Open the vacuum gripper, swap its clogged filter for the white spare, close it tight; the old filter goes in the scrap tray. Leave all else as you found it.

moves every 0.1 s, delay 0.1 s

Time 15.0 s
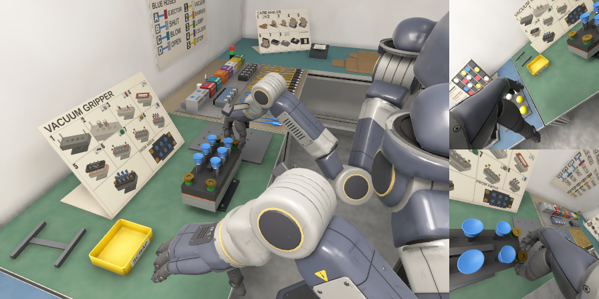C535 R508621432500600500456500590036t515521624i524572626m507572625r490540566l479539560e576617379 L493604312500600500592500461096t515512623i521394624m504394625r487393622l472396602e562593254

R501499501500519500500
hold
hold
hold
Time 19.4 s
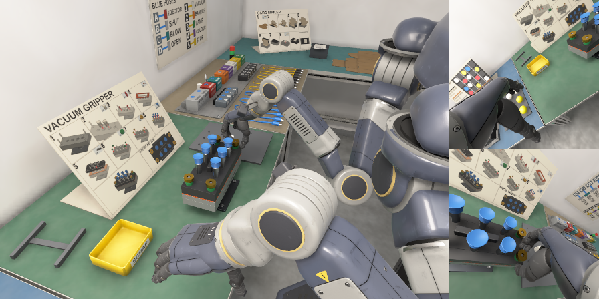C535 R509621432500600500432500573036t515521624i524572626m506572626r490540566l479539559e577618381 L493603312500600500592500461096t515512623i521394624m504394625r487393622l472396602e562593253

R501499500501539500500
R501499501501519500500
hold
hold
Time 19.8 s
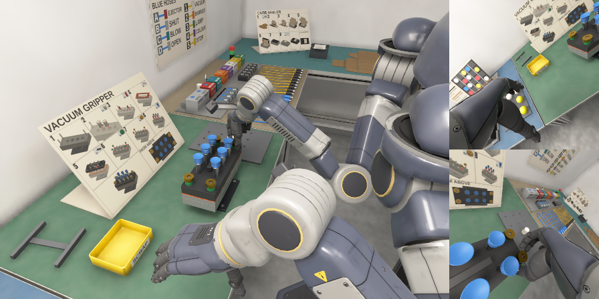C535 R508621432500600500481499598036t515521624i524572626m506572626r490540566l479539559e573613377 L493604312500600500592500461096t515512623i521394624m504394625r487393622l472396602e562593254

hold
hold
Rt500503501i500495500m500495500
Rt500504501i500494500
Rt500505500i500494500m500494500
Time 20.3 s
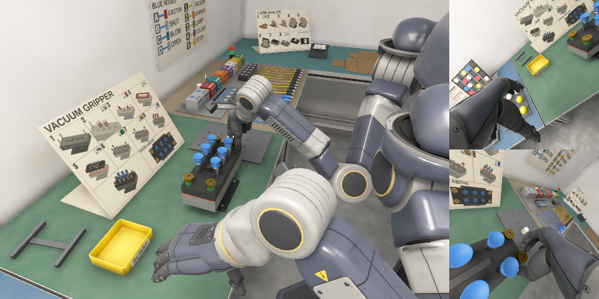C535 R508621432500600500481500598034t515522624i524571626m506571626r490540566l479539559e572613377 L493604312500600500592500461096t515512623i521394624m504394625r487393622l472396602e562593254

Rt500506500i500494500m500494500
Rt500506500i500494500m500494500
Rt500501500i500493500m500494500
Rt500500499i500498499m500494499
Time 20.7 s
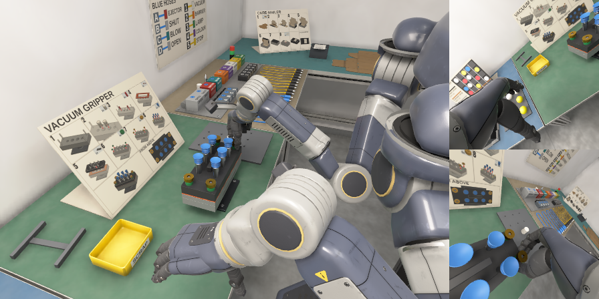C535 R508621432500600500481500598022t515526625i524563626m506563626r490540566l479539559e572613376 L493603312500600500592500461096t515512623i521394624m504394625r487393622l472396602e562593254

Rt501510497i499495498m500497498
Rt501519495i498493497m500495497r500500497l500500498
Rt501519495
R502499500500496500500m500494498r500500497l501500497
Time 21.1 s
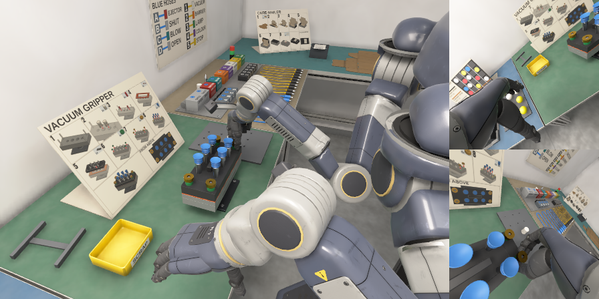C535 R508621432500600500481500598019t515527624i524561625m506561625r490540565l479539559e572613377 L493604312500600500592500461096t515512623i521394624m504394625r487393622l472396602e562593254

R501500501500478500500i499492498r500500497
R501500501500459500500m500493497l501501498e514513507
R502499501500451500500t501518495i498491497r500500497l500500498
R502500501500449500500t502520494i498490496m500492496l500500498
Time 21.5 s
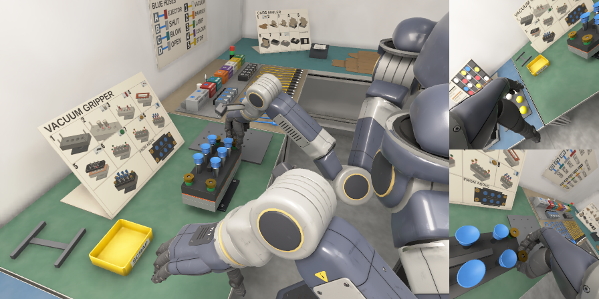C535 R508621432500600500450500587018t515528624i524561626m506561625r490540561l479539555e576616378 L493603312500600500592500461096t515512623i521394624m504394625r487393622l472396602e562593253

R502500501500449500500t501521494i498488496m499491496r500501497l500500498
R502500501500449500500l500501498
R502500501499449500500r500501498l500501498
R502500501499452500500i497488496m500491496r500501498e472492521
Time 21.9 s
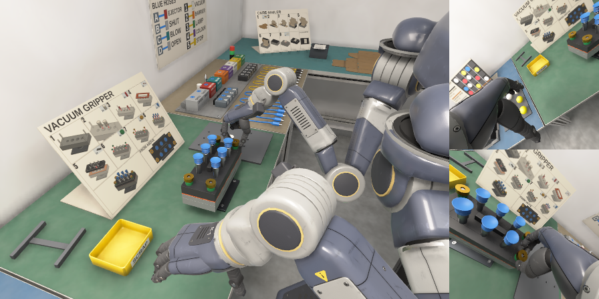C535 R508621432500600501404500527017t516529624i525562626m506561625r490541558l479540553e574619386 L493603312500600500592500461096t515512623i521394624m504394625r487393622l472396602e562593254

R502500501500470501500
Rr500501499l500501499
R502500501
R502500501499500499500
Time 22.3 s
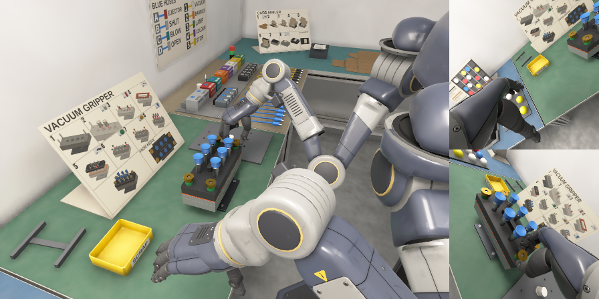C535 R509621432499600501402499481017t516530624i525562626m506561625r490542556l478541551e567618392 L493604312500600500592500461096t515512623i521394624m504394625r487393622l472396602e562593254

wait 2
Rt500510497i498493498m500495498
Rt500501500i500499500m500499500
Rt500499500i500501500m500501500
Rt500497500i500503500m500503500
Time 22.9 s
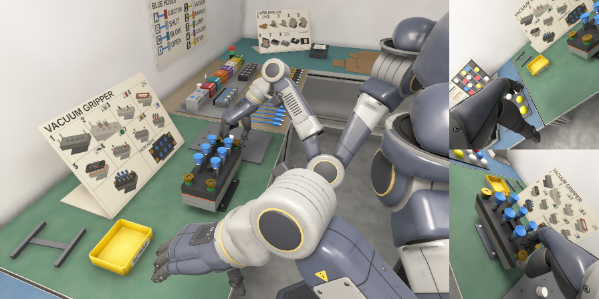C535 R509621432500600500402500481019t516528625i525563626m506562626r490542556l478542551e566617392 L493604312500600500592500461096t515512623i521394624m504394625r487393622l472396602e562593254

Rt500496500i500503500m500503500
Rt500493500i499508500m500508500r500499502l500499501
Ri499509499m500509500r500499506l501497503
Rt499497500i499505499m501506500r500500505l501498505
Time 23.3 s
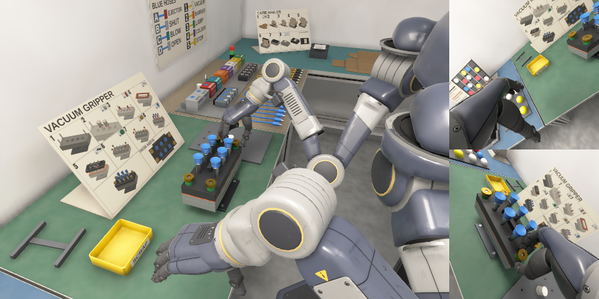C535 R509621432500600500402500481032t516523625i525570626m506569626r490541557l478541552e566617392 L493603312500600500592500461096t515512623i521394624m504394625r487393622l472396602e562593254

Ri499501500m501502500r500499503
Ri500499500r500500502l500500502
R501500501500512500500i500499500r500500502l500500504
R501500501500533500500r500500502
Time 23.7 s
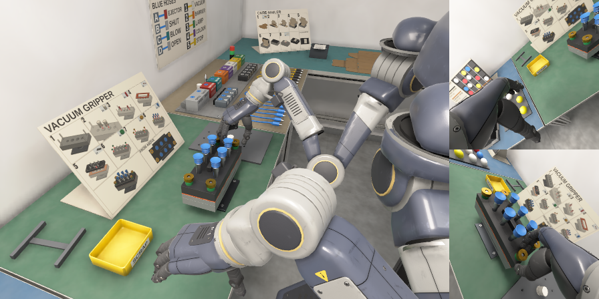C535 R509621432500600500401500484037t515521625i524573626m507573626r490541562l479539556e566617392 L493603312500600500592500461096t515512623i521394624m504394625r487393622l472396602e562593254

R501499500500546500500r500500502l500500502e525505477
R501499499500550500500r500500502l500500501
R501499500501551500500
R501499501501551500500r500500502
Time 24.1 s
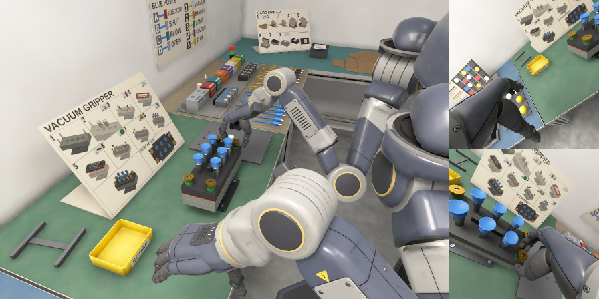C535 R509621432501600499414501550037t515521625i524573626m507572626r490541565l478539559e575619384 L493603312500600500592500461096t515512623i521394624m504394625r487393622l472396602e562593254

R500499501501551500500
R500499500501551500500
R501498500501540500500e486482487
R501498500501519500500
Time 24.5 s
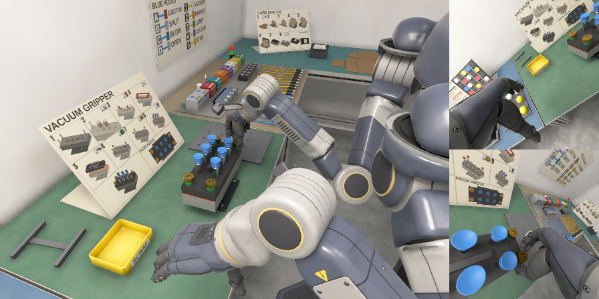C535 R508621432500600500472500596036t515521625i524573626m507572626r490541566l478539560e574614377 L493604312500600500592500461096t515512623i521394624m504394625r487393622l472396602e562593254

hold
R502500501
hold
hold
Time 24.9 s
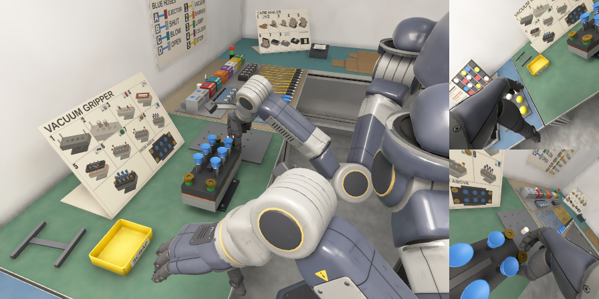C535 R508621432500600501481499598036t515521625i524573626m507572626r490541566l478539560e572611375 L493603312500600500592500461096t515512623i521394624m504394625r487393622l472396602e562593254

hold
Rt500506500i500494500m500494500
hold
Rt500506500i500494500m500494500
Rt500503500i500494500m500494500
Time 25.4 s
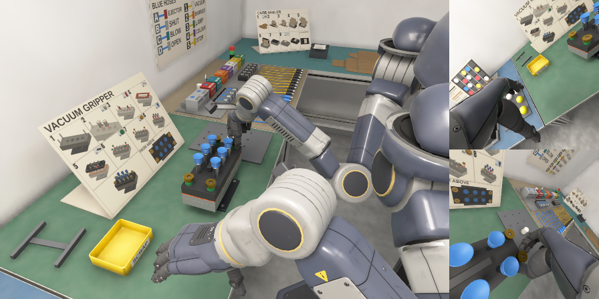C535 R508621432501600501481499598027t515526625i524567626m507567626r490541566l478539560e572611375 L493603312500600500592500461096t515512623i521394624m504394625r487393622l472396602e562593254

Rt500500499i500494500m500494500
Ri500494500m500494500
Rt500503499i500499499m500499499
Rt501512498i499497499m500497498r500500498l500500499
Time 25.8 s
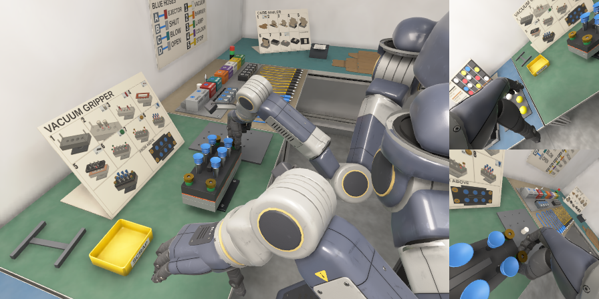C535 R508621432501600501481499598022t515525624i524562626m507562626r490541566l478539560e572611375 L493603312500600500592500461096t515512623i521394624m504394625r487393622l472396602e562593254

Rt502520496i498494498m499494497r500500497l501500497
Rt502523494i498491497m499491496
R501500501500489500500t502521494i498490497r500500497l501501497
R501500502499468500500i499489496m500489495r500500497
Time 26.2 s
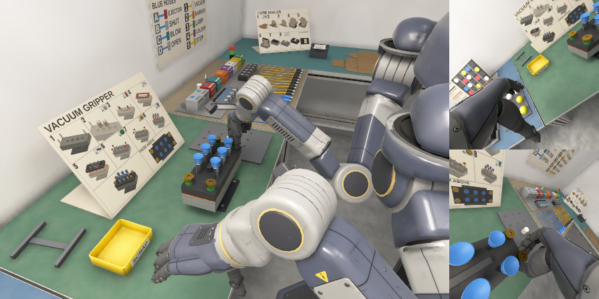C535 R508621432501600501478500598018t515529624i523562626m506562625r490541563l479539557e572611375 L493604312500600500592500461096t515512623i521394624m504394625r487393622l472396602e562593254

R501500501499454500500m500490496l500500498
R501500501500449501500t501521493r499500497l500500498
R501500501500449501500
R502500501500449500500r500501497l500501498e488504517
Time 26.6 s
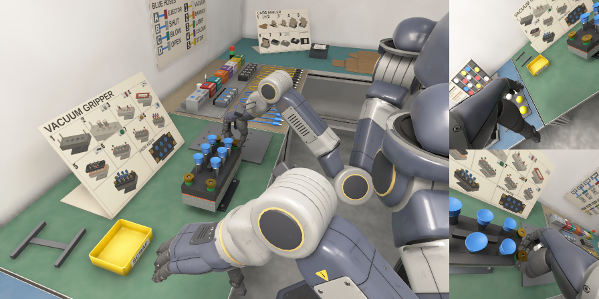C535 R508621432500600500421500561018t516529624i525561625m506561625r490541560l479540554e577618380 L493603312500600500592500461096t515512623i521394624m504394625r487393622l472396602e562593254

R502500501500449500500
R502500501499449501500
R502500501499460501500r500501498l500501498
R502500501500481500500
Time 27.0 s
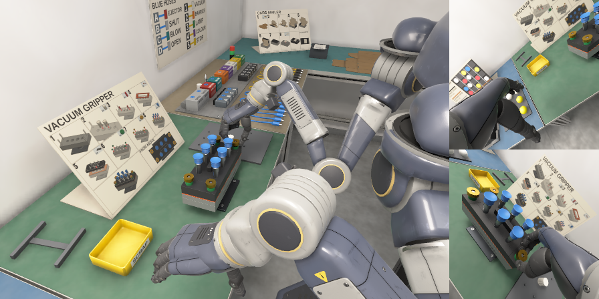C535 R508621432500600500400500491017t516530624i525562625m506561625r490541558l479541552e569618389 L493604312500600500592500461096t515512623i521394624m504394625r487393622l472396602e562593254

R502500501500495500500
Rt499519494i497488496r499501499
hold
hold
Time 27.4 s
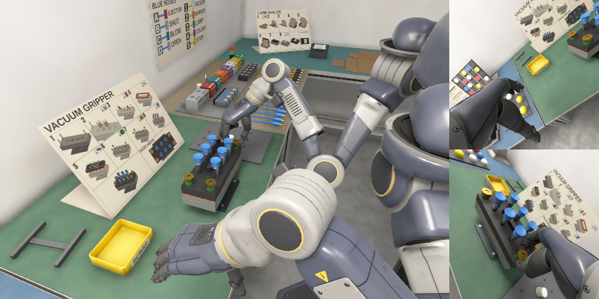C535 R509621432499600501402499480017t516530624i525562625m506561625r490543556l478541551e566617392 L493604312500600500592500461096t515512623i521394624m504394625r487393622l472396602e562593254

Rt500510497i499494498m500495498
Rt501500500i501500500m500499500
Rt500499500i500501500m500501500r501500500
Rt500497500i500502500m500502500
Rt500496500i499503500m500503500
Rt499493500i499508500m500509500r500499502l500499501
Rt499495500i499508500m500509500r500497503l500498505
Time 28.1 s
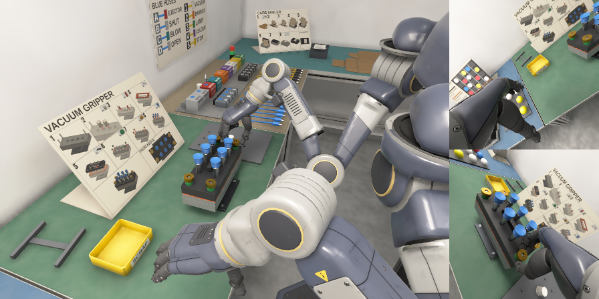C535 R509621432499600500402500481026t516525624i525567626m506565626r491543556l478541551e566617392 L493603312500600500592500461096t515512623i521394624m504394625r487393622l472396602e562593254

Ri499505500m500505500r499498506
Ri499501500r499499504
Ri500499500l501500502
R501500500500512500500r500500502e506500491
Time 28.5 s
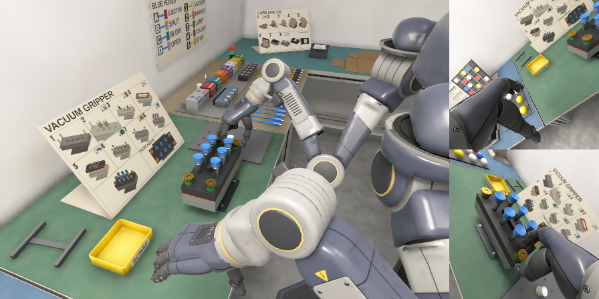C535 R509621432500600500402500481036t515521624i524573626m506572626r490540562l478539556e566617392 L493603312500600500592500461096t515512623i521394624m504394625r487393622l472396602e562593254

R501500500500533500500l500500502
R502499500500546500500r500500502l500500502
R502499500500551500500r500500502e523500477
R501499501500552500500r500500502l500500502
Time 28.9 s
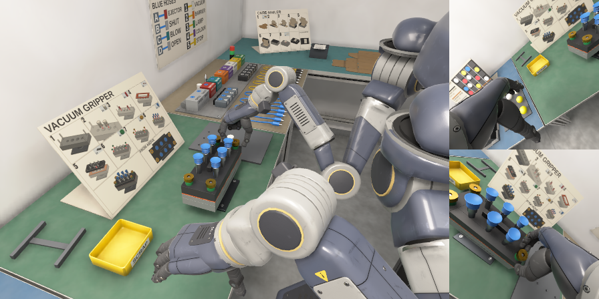C535 R509621432501600500405501532036t515521624i524572626m506572626r490540564l478539558e573619386 L493603312500600500592500461096t515512623i521394624m504394625r487393622l472396602e562593254

R500499501501551500500r500500502
R500499501501551500500
R501499500501551500500l501500500
R501498500501540500500
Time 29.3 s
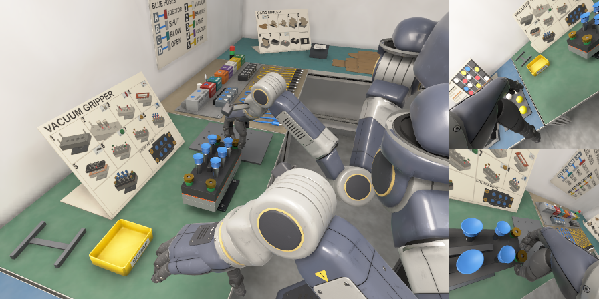C535 R509621432500600499456501590036t515521624i524572626m506572626r490540566l478539560e576615377 L493604312500600500592500461096t515512623i521394624m504394625r487393622l472396602e562593254

R501498501501519500500
hold
hold
hold
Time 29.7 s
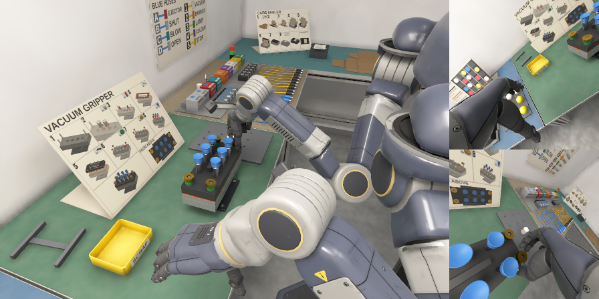C535 R508621432500600501481499598036t515521624i524572626m506572626r490540566l479539559e572611375 L493603312500600500592500461096t515512623i521394624m504394625r487393622l472396602e562593254

R501500500
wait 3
R501499499t500505500i500494500m500494500
R500498498
R500498498t500505500i500494500m500494500
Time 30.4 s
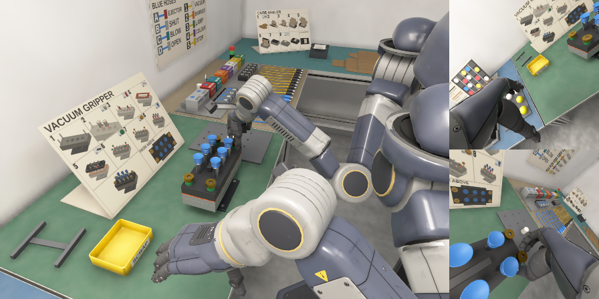C535 R508621432501600501481500598034t515522624i524571626m506571626r490540566l479539559e572611375 L493603312500600500592500461096t515512623i521394624m504394625r487393622l472396602e562593254

R501499500500497500500t500504500i500494500m500494500
R501499501499478500500t500504500i500494500m500494500e508506501
R501499500499459500500t500504500i500493499m500500499
R502499500500451501500t499500500m500501499
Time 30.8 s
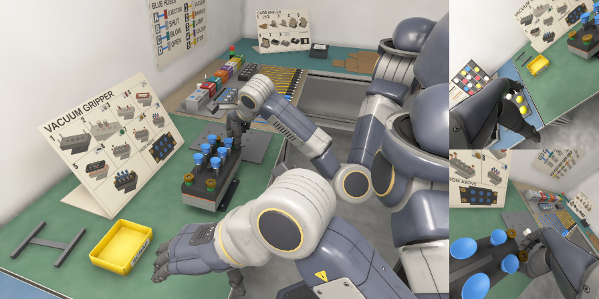C535 R508620432501600500467500594021t516528625i524563626m506564626r490540566l479539559e574612375 L493604312500600500592500461096t515512623i521394624m504394625r487393622l472396602e562593254

R502499501500449501500t499507498i499495499m500494498r500500499
R502498501500449500500t500515495i498492497m500490497r500500497l500500497
R502498501500449500500t501521493i497489496m500488496e481500517
R501498501500449501500r500500497
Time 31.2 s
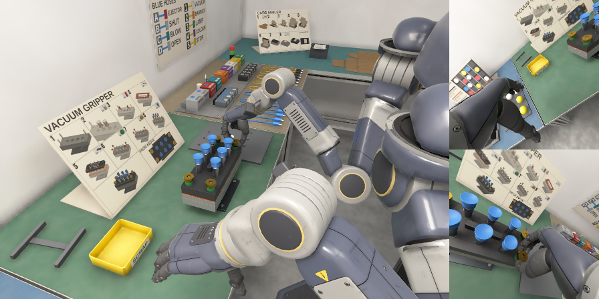C535 R508620431501600500411501545018t516529624i524561626m506563625r490540565l479539559e575618382 L493603312500600500592500461096t515512623i521394624m504394625r487393622l472396602e562593254

R501498501499452501500m499490496r500500497l501501498
R501497502499470501500l501501498
Rr500500497l500501498
R501498501
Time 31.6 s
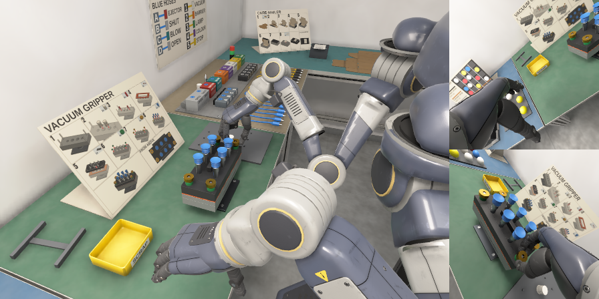C535 R508620431500600500402500482017t517529624i524561626m506562625r490540561l479540555e565616390 L493603312500600500592500461096t515512623i521394624m504394625r487393622l472396602e562593254

Rt498520493r500501497l500500498
hold
R501498502500500500500r500501498l500501498
hold
Rt498515495i499493497m500493497r500501499
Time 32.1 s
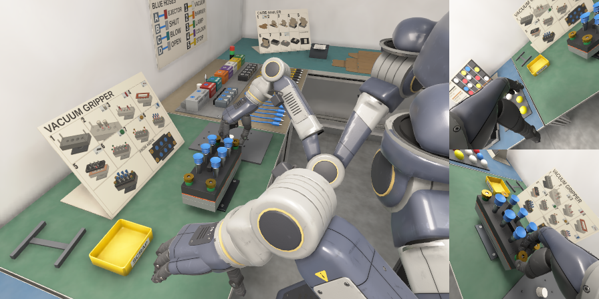C535 R508620431500600500402500481017t517529624i524561626m506562625r490541558l479541552e565616391 L493603312500600500592500461096t515512623i521394624m504394625r487393622l472396602e562593254

Rt499505499i500497499m500498499r500500501l500499500
Rt500499500i500501500m500501500l500499501
R501498501t500498500i500502500m500502500
Rt500497500i499503500m500503500
Rt500497500i499504500m500504500
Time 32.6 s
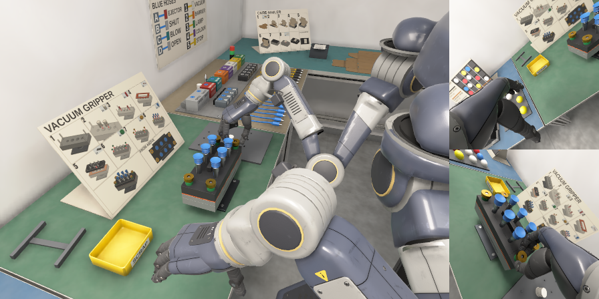C535 R508620431499600501402499481022t518526624i524563626m506564625r490541558l478541553e565616391 L493603312500600500592500461096t515512623i521394624m504394625r487393622l472396602e562593254

Rt498493500i500509500m500508500r500500502l501499502
Rt498496500r500500504l501499504
Rt498498500r500499503
Rr500500502l500500503
